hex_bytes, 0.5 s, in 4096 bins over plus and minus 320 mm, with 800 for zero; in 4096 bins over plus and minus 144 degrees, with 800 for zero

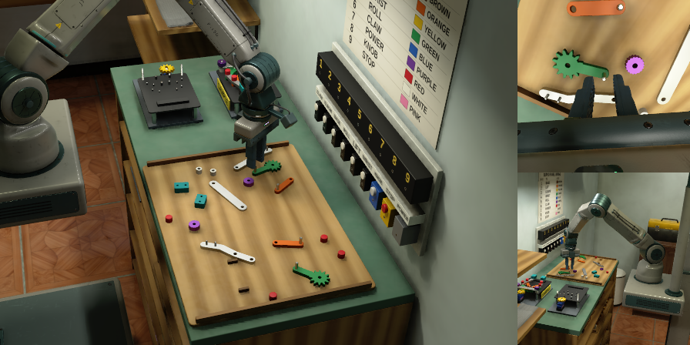R 27 988 1355, 0 100 0, -57 0 -82, 23. Base. Camera 1038, 2 60 80, 100 -3 0

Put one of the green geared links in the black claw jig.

805801838800800800CB5800800800
